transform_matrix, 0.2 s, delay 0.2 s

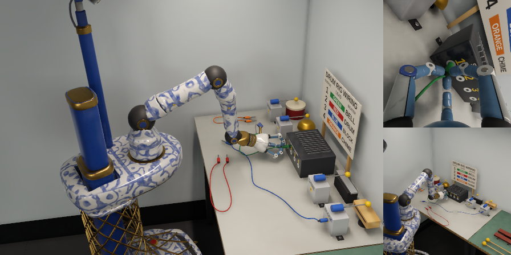R 651 -198 43, 85 -38 -37, -19 -87 46, 11, tips 0 -14 132, 12 7 132, -11 6 131. Base. Camera -484 -1413 1188, 41 75 -53, 86 -51 -6
matrix: 0.499 -0.190 0.845 0.651 0.317 -0.868 -0.382 -0.198 0.806 0.459 -0.373 0.043; gripper: 0.011; thumb: 0.000 -0.014 0.132; index: 0.012 0.007 0.132; middle: -0.011 0.006 0.131
base: 0.000 0.000 0.000

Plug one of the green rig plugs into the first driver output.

matrix: 0.510 -0.183 0.841 0.646 0.313 -0.871 -0.379 -0.196 0.801 0.456 -0.387 0.046; gripper: 0.027; thumb: 0.000 -0.022 0.132; index: 0.018 0.010 0.132; middle: -0.019 0.011 0.132
